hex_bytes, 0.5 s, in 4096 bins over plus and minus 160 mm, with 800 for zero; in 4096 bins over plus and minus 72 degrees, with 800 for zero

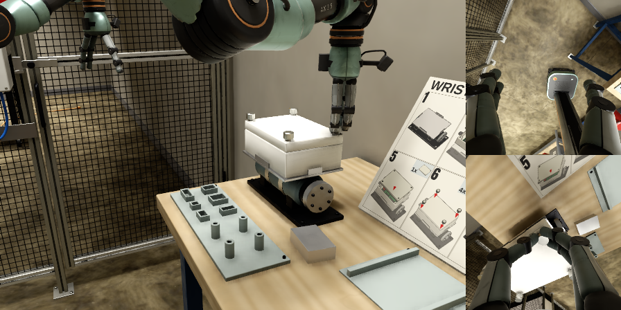R 204 206 733, 0 100 1, -16 1 -99, 6, tips 0 -16 145, 12 2 144, -12 12 147. L -379 141 1144, 0 100 0, 82 0 -57, 126, tips 0 75 145, 12 -74 147, -12 -74 147. Base. Camera 384, 0 34 94, 100 1 0

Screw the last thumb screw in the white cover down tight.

81D7EF7F88028037FBFFF80080F7FD8008138098007F17F07FC8017FE800800800000800800800800800800800800800800800800
